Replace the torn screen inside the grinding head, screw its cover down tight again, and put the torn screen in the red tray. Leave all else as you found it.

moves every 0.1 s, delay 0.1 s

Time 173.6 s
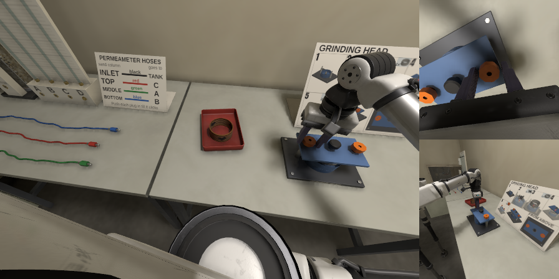C551 R576596332500600499405500531036e595556245

R500500500500500500467
hold
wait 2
R500500500500515500500
R500500500500531500500e498490497
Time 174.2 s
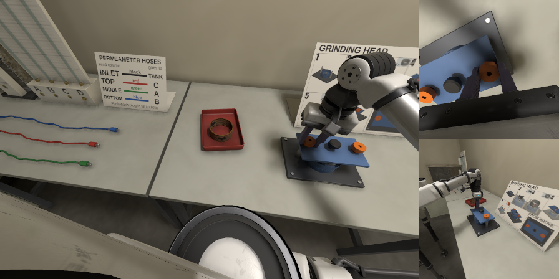C551 R576596332500600499405500532032e595556245

R500500500500545500500
R500500500500553500500e496483495
R500500500500557500500
R500500500500559500500e495482496
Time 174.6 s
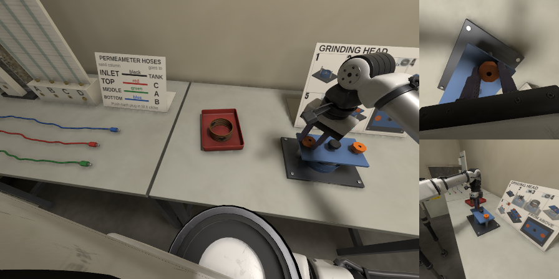C551 R576596331500600499456500590032e594549244

R499500500500559500500e494480496
R499500499500559500500
R499500499500559500500e493481497
R499500499500559500500e497492499
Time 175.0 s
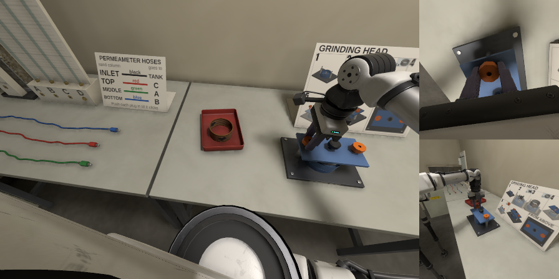C551 R576596331499600500529500596032e592543242

R499500500500559500500
R499500500500559500500e501503501
R499500500500559500500
R500500500500558500500e501503501
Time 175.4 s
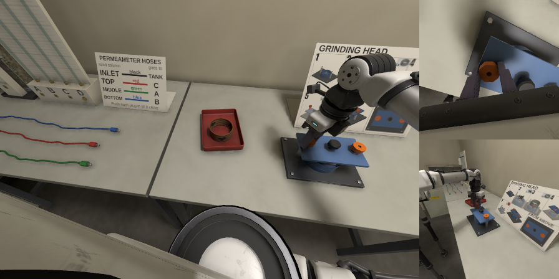C551 R576596331499600500592500540032e591541242

R500500500500558500500
R499500500500559500500e501502501
R499500500500559500500e501502501
R499500500500559500500
